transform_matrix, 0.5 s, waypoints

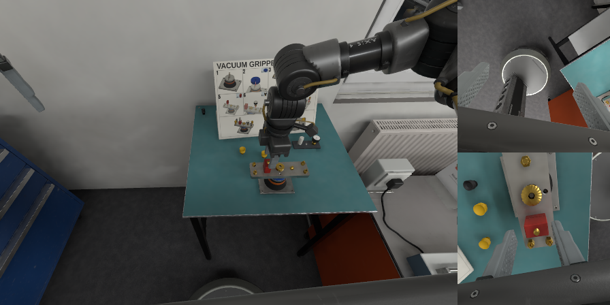R 489 -166 140, 1 0 -100, -100 0 -1, 46. L 391 340 420, 0 0 -100, 61 -79 0, 110. Base. Camera 126 -6 628, 63 -5 -78, -9 -100 0
right matrix: 0.000 -1.000 0.005 0.489 -1.000 0.000 -0.001 -0.166 0.001 -0.005 -1.000 0.140; gripper: 0.046
left matrix: 0.794 0.608 0.003 0.391 0.608 -0.794 -0.003 0.340 0.001 0.004 -1.000 0.420; gripper: 0.110
base: 0.000 0.000 0.000

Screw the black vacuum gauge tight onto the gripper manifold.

right matrix: 0.680 -0.733 0.003 0.543 -0.733 -0.680 0.002 -0.252 0.000 -0.004 -1.000 0.140
